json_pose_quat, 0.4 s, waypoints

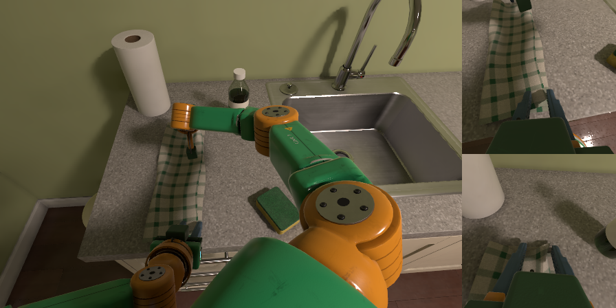R 529 -379 935, 48 -47 -74, -73 -69 -4, 42. L 300 -151 936, 41 -52 -75, -78 -62 0, 25. Camera 105 -60 1442, 41 -47 -78, -75 -66 0
{"right": {"position": [0.529, -0.379, 0.935], "rotation": [0.127, 0.855, -0.375, 0.335], "gripper": 0.042}, "left": {"position": [0.300, -0.151, 0.936], "rotation": [0.156, 0.842, -0.405, 0.321], "gripper": 0.025}}

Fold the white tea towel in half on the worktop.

{"right": {"position": [0.527, -0.378, 0.969], "rotation": [0.139, 0.860, -0.366, 0.328], "gripper": 0.050}, "left": {"position": [0.300, -0.150, 0.971], "rotation": [0.153, 0.841, -0.407, 0.323], "gripper": 0.050}}
